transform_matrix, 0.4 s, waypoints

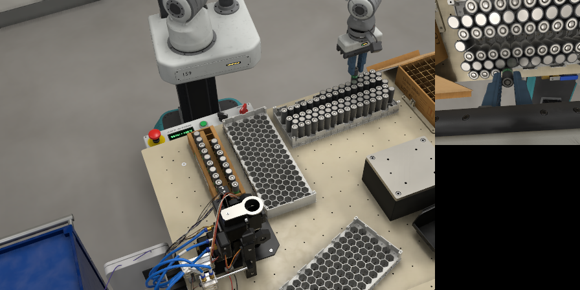R 426 420 104, 0 0 -100, 14 -99 0, 17. Camera 1484 -107 1144, -65 6 -76, 21 97 -9
matrix: 0.990 0.138 0.001 0.426 0.138 -0.990 0.001 0.420 0.001 0.000 -1.000 0.104; gripper: 0.017

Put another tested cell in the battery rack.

matrix: 0.990 0.138 0.001 0.425 0.138 -0.990 0.000 0.422 0.001 0.000 -1.000 0.097; gripper: 0.011
